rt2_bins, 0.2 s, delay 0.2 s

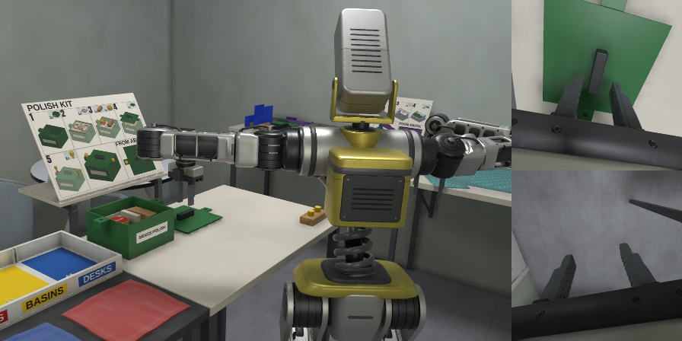R 271 -287 163, 0 0 -100, 42 91 0, 60. L 383 465 72, 0 0 -100, -59 -81 0, 37. Base. Camera -1132 303 610, 96 -4 -27, -3 -100 4

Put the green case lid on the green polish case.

0 128 128 128 128 128 128 117 129 128 121 128 128 128 177 128 128 128
